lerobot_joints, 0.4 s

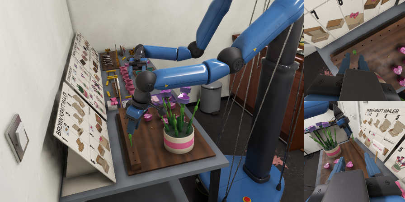R joints 27 18 79 73 -93 -83, 593 -235 216, 42 86 -29, 90 -44 0, 57. L joints -6 44 48 13 -77 -43, 727 103 141, 24 -25 -94, -73 -68 0, 26. Torso joints 795. Base. Camera 899 829 660, -30 -83 -48, -93 37 -6
{"right_j1.pos": 26.7, "right_j2.pos": 18.4, "right_j3.pos": 79.0, "right_j4.pos": 73.3, "right_j5.pos": -92.7, "right_j6.pos": -82.9, "right_grip.pos": 61, "left_j1.pos": -5.5, "left_j2.pos": 44.2, "left_j3.pos": 48.0, "left_j4.pos": 13.3, "left_j5.pos": -77.2, "left_j6.pos": -42.8, "left_grip.pos": 27, "t1.pos": 795.4, "forward.pos": 0.0, "left.pos": 0.0, "turn_left.pos": 0.0}

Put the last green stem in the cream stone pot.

{"right_j1.pos": 26.7, "right_j2.pos": 18.4, "right_j3.pos": 79.0, "right_j4.pos": 73.3, "right_j5.pos": -92.7, "right_j6.pos": -82.9, "right_grip.pos": 61, "left_j1.pos": -5.9, "left_j2.pos": 46.2, "left_j3.pos": 41.0, "left_j4.pos": 13.5, "left_j5.pos": -72.3, "left_j6.pos": -43.5, "left_grip.pos": 27, "t1.pos": 795.3, "forward.pos": 0.0, "left.pos": 0.0, "turn_left.pos": 0.0}
